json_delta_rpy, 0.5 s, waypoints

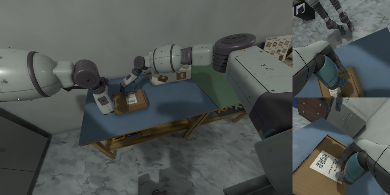R 739 -11 95, 0 -1 -100, -6 100 -1, 27, tips 22 34 153, 30 81 154, 6 82 154. L 576 116 186, 61 2 -80, 76 30 58, 14, tips 18 -25 153, 25 -64 155, 9 -55 79. Base. Head -13 48. Camera 189 -18 646, 65 -15 -75, -23 -97 0

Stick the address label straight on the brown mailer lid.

{"right": {"position": {"x": -33.4, "y": -2.8, "z": 7.6}, "rotation": {"roll": -0.1, "pitch": 0.0, "yaw": -0.4}, "grip": 0.25, "thumb": {"thumb_x": -0.3, "thumb_y": -1.1, "thumb_z": 0.0}, "index": {"index_x": 0.1, "index_y": 1.2, "index_z": 0.4}, "middle": {"middle_x": 0.0, "middle_y": 0.8, "middle_z": 0.8}}, "left": {"position": {"x": 0.6, "y": -0.1, "z": -0.4}, "thumb": {"thumb_x": 0.2, "thumb_y": -0.3, "thumb_z": 0.2}, "index": {"index_x": 0.0, "index_y": 0.3, "index_z": 0.4}, "middle": {"middle_x": 0.0, "middle_y": 0.0, "middle_z": -0.1}}, "base": {"forward": 0.1, "left": 0.2, "turn_left": 0.0}, "head": {"pan": 0.1, "tilt": -0.1}}
